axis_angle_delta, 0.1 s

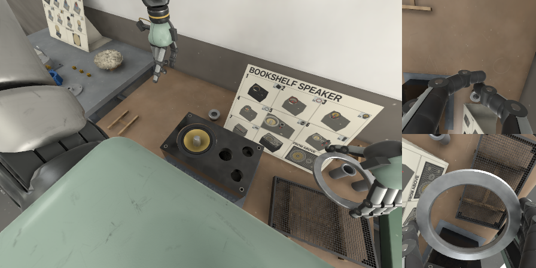R 388 -228 212, 0 0 -100, -83 -56 0, 126, tips 0 -83 141, 23 77 144, 0 80 143, -23 78 144. L 485 408 253, -1 0 -100, 100 1 -1, 28, tips 0 16 146, 23 13 137, 0 -29 147, -23 -103 128. Base. Camera 113 36 587, 45 27 -85, 52 -85 0

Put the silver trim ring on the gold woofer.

right position: -1.0 4.1 0.1; rotation: 0.96 0.13 0.24 0.4; thumb: 0.0 0.9 0.4; index: 0.0 -0.2 0.1; middle: 0.0 -0.8 0.3; ring: 0.0 -0.3 0.1
left position: 0.0 0.0 0.0; rotation: -0.88 -0.48 -0.03 0.1; gripper: 2.7; thumb: 0.0 0.0 0.0; index: 0.0 0.1 -0.1; middle: 0.0 0.0 0.1; ring: 0.0 0.0 0.1
base: 0.0 0.0 0.0
